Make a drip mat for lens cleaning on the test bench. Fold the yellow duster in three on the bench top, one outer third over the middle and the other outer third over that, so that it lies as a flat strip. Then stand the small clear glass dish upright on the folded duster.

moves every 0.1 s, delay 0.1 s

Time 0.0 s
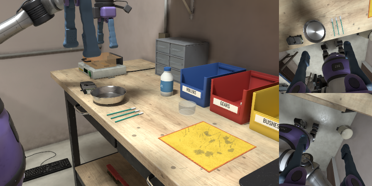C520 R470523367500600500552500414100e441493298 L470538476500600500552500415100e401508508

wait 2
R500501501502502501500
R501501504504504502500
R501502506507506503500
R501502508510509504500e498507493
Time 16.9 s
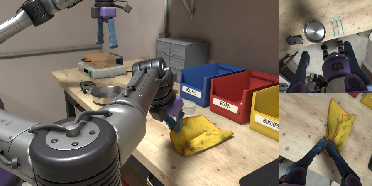C520 R525585408539583539571500429002e479545310 L470538476500600500552500415100e401508508

R504499494500517499500
R504500494500518500500
R504500495500518501500
R503500495499517502500
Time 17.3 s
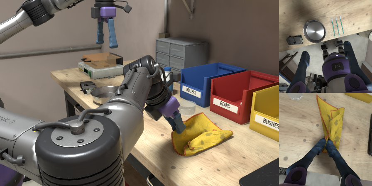C520 R526585406550582528549500413002e480545312 L470538476500600500552500415100e401508508

R503501494498517503500e506496513
R503502494498517504500e507496515
R503503495498517505500e507498515
R504504494499517507500e506497514 Le500500500
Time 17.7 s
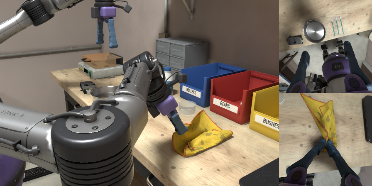C520 R528585403551585513524500403001e483544318 L470537476500600500552500414100e401508508

R503504494499516509500
R503504494499514510500
R503506495500513511500
R503508495501512512500
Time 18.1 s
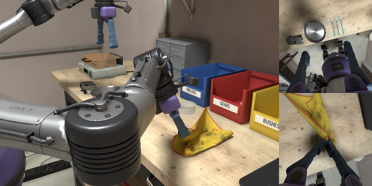C520 R529587401541591500500500400001e486544323 L470538476500600500552500415100e401508508

R503508495501511513500
R502509496502509515500
R502511497503507516500
R502513497503505516500
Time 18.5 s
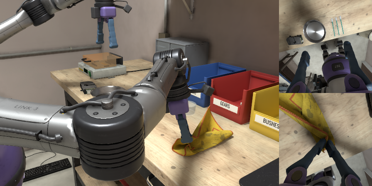C520 R530591399521598497484500401001e487545327 L470538476500600500552500414100e401508508

R501512498503503515525
R499507496502502510500
R498501493
R499499495
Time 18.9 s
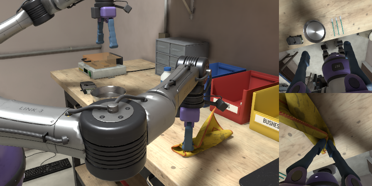C520 R531595397500600500478500403003e488547330 L470538476500600500552500414100e401508508

hold
hold
hold
hold
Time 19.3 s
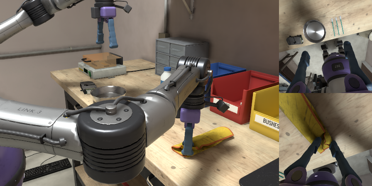C520 R530595396500600500478500403027e487547329 L470538476500600500552500415100e401508508

hold
hold
hold
R500491500500492500500
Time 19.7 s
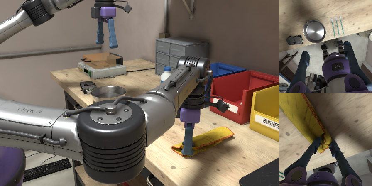C520 R530595396500600500478500403027e487547329 L470538476500600500552500415100e401508508

R500482500500484500500
R501484501500481500500
R501491503500481500500
R502496504500481500500
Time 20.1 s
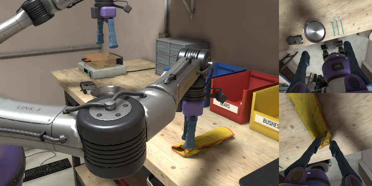C520 R531590396500600500497500400027e488545329 L470538476500600500552500415100e401508508

R502498503500482500500e501495505 Le500501500
R502499503500482500500
R502501504500481500500
R502504504500481500500
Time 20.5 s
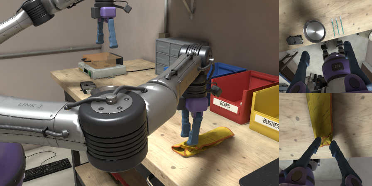C520 R531588398500600500526500403027e488544331 L470538476500600500552500415100e401509508

R502507503500483500500
R502512502500490500500
R501516501
R500515500
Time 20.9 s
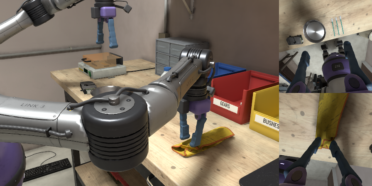C520 R532592399500600500548500412027e489546333 L470538476500600500552500415100e401509508

R500511500
R500505500
R500498500500500499500
R502483501
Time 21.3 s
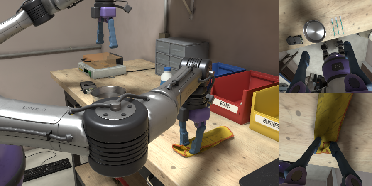C520 R532596399500600500548500412027e488548332 L470538476500600500552500414100e401509508

R508469504501499498500
R522474515502498496500
R536487524503498495500e505490532
R543496529503498494500e505492541
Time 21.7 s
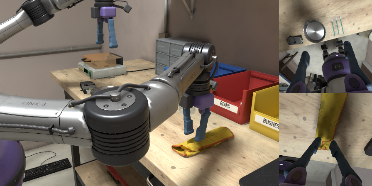C520 R537587402503600502549500413027e489544337 L469537476500600500552500415100e401509508

R543501528504497494500e503497543
R535511523504497494500
R526520516503498493500
R515524509502499495500
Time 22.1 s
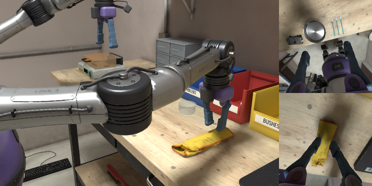C520 R555588413510599508553501415027e491543355 L470538476500600500552500414100e401509508

R505522503
R500514500
hold
hold
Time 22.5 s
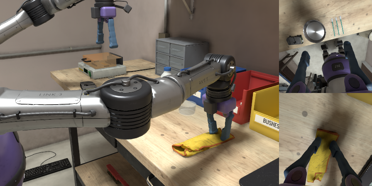C520 R558596416514599509554500416027e491547357 L470538476500600500552500415100e401509508

R500500501
hold
hold
R500484500501500499500
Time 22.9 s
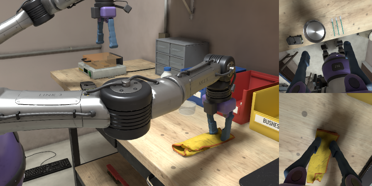C520 R558596416515598509554500416027e491547357 L470538476500600500552500415100e401509508

R500467502502500497500
R497462510503501495500
R493468521503501495523
R490481533503501495500e499490512
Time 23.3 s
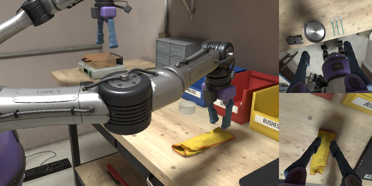C520 R558585418519597512553500415027e491543355 L470537476500600500552500415100e401509508

R487492541503501495540e499493518
R485496545503500495531e498496521
R484496545503500495532
R484496545503501495500
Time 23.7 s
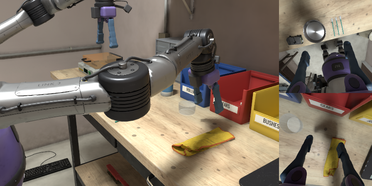C520 R553579435527595516552500415077e490539363 L470537476500600500552500414100e401508508

R485496544503501495500
R486496541504501495500
R488497537504501495500
R491503527
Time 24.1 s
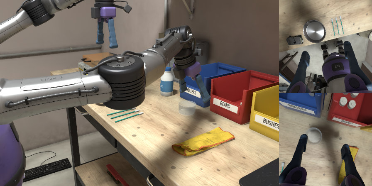C520 R546577454534592520551500414100e488539374 L470538476500600500552500414100e401508508

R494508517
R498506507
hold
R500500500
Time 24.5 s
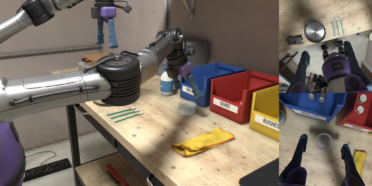C520 R543579463536591521551500414100e486540381 L470538476500600500552500414100e401508508

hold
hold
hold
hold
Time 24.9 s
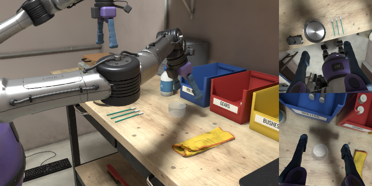C520 R543579463536591521551500414100e486540381 L470538476500600500552500414100e401508508

hold
R483500494496500506500e500495497
R467500488492500512500e500493496
R466499488491500515500
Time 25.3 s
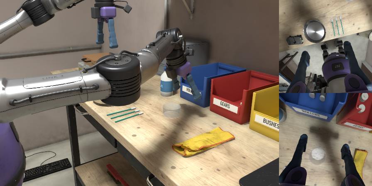C520 R540579462533592519551500414100e487539380 L470538476500600500552500415100e401509508

R472499491492500514500
R483500495495500509500
hold
hold
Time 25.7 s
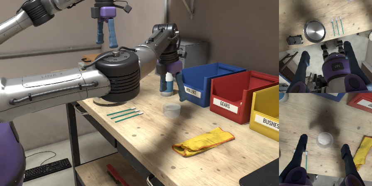C520 R528579458516598510551500414100e486538381 L470538476500600500552500415100e401509508

R500500500
R500502500
R500511500
R501521500
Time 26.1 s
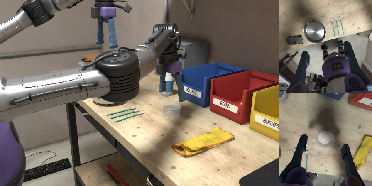C520 R528580458515598509551500414100e486538381 L470538476500600500552500414100e401509508

R502526500
R501527500500500500482
R501523500
R501517501
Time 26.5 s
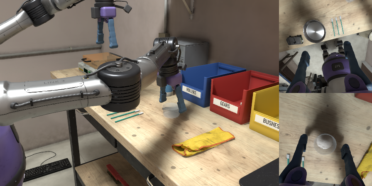C520 R529591458515598509551500414100e486544381 L470538476500600500552500414100e401509508

R500509500
R500503500
hold
R500500500500500500476
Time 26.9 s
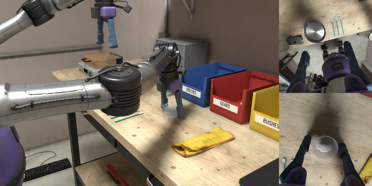C520 R529595458515598509551500414082e487546381 L470538476500600500552500415100e401509508

hold
hold
hold
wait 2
R500487500
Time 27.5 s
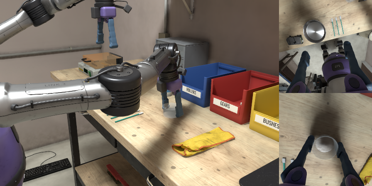C520 R529595458515598509551500414065e487547381 L470538476500600500552500415100e401509508

R501474498e500484500
R505470486
R510474471
R514486460
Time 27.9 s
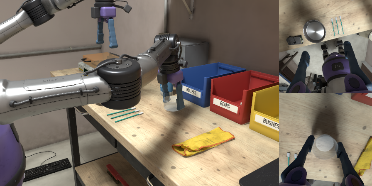C520 R530586455516598509551500414065e487541379 L470537476500600500552500414100e401509508

R516495454
R516499452e507500459
R516500452e504499460
R516500452
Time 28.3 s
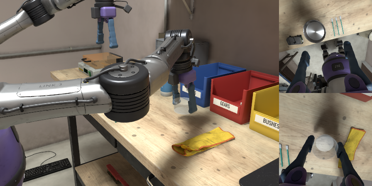C520 R536582436515598509551500414065e491541361 L470538476500600500552500414100e401508508

R516501453
R516505455
R514511459
R509520475
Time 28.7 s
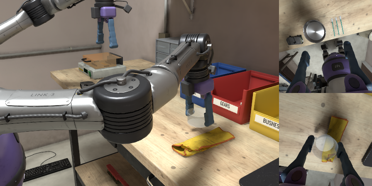C520 R543583415515598509551500414065e491542344 L470538476500600500552500414100e401509508

R504526490
R501522498e499507496
R500515499e500502498
R499507500
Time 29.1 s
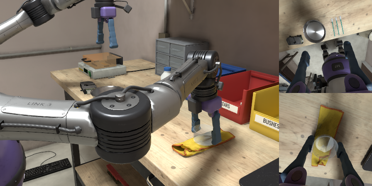C520 R546592408515598509551500414065e490547339 L470538476500600500552500414100e401509508

R500502500
R500500500
hold
hold
hold
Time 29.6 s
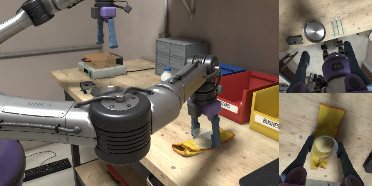C520 R546594408515598509551500414065e490547338 L470538476500600500552500415100e401509508

R500500500500500500530
hold
hold
hold
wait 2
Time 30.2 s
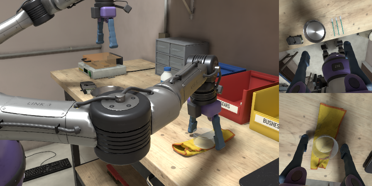C520 R546594408515598509551500414095e490547338 L470538476500600500552500415100e401509508

R500492500
R500477500
R493470496499499502483
R480474488497499504500
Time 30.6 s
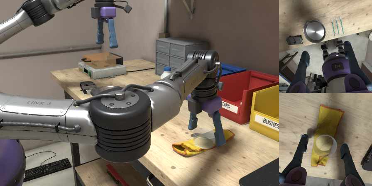C520 R546590408515598509551500414095e490545339 L470538476500600500552500415100e401509508

R471485481496499506460
R466495477496498507460
R471506480496498507469
R481517488496499507500e498504492
